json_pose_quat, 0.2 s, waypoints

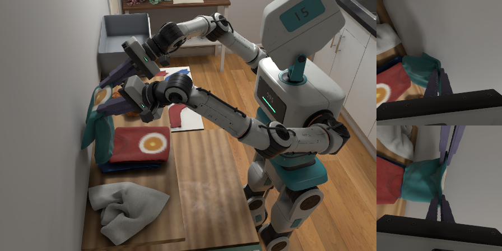R 726 -34 1389, 86 8 -50, 50 -9 86, 8. L 748 85 1389, 72 -51 -48, 51 -9 86, 9. Base. Camera 758 889 2006, -23 -71 -66, -95 31 0
{"right": {"position": [0.726, -0.034, 1.389], "rotation": [0.312, 0.624, 0.600, 0.392], "gripper": 0.008}, "left": {"position": [0.748, 0.085, 1.389], "rotation": [0.478, 0.715, 0.476, 0.183], "gripper": 0.009}, "base": [0.000, 0.000, 0.000]}

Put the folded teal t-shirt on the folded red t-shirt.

{"right": {"position": [0.732, -0.046, 1.386], "rotation": [0.333, 0.610, 0.592, 0.408]}, "left": {"position": [0.755, 0.073, 1.386], "rotation": [0.496, 0.707, 0.463, 0.202], "gripper": 0.008}}
